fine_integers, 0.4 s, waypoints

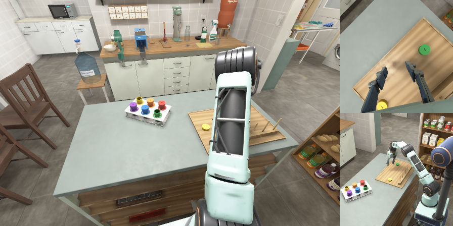R 591 -389 98, 20 -11 -97, -50 -87 0, 62. Base. Camera 1 116 644, 72 -17 -67, -23 -97 0
59104,-38917,9816,29606,-7862,3468,6190,0,0,0

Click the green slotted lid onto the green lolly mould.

56104,-50888,6675,27922,-11592,3251,6101,3,-5,0
